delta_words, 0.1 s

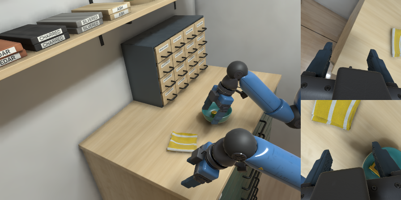R 163 618 834, -45 89 8, -23 -20 95, 80. L 31 586 507, -53 77 36, 35 -19 92, 70. Camera 1633, -8 52 85, 99 15 0

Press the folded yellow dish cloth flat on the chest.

done
